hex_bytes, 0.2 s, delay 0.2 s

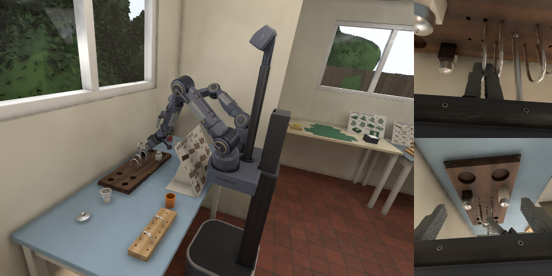R -250 537 1450, -17 82 -55, 95 0 -30, 107. L -317 612 1205, -59 79 19, -31 0 -95, 5. Base. Camera 721, 4 37 93, 99 -11 0

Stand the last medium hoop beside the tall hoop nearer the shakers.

80080080080080080005F80A7EF803800800800FFF800800800
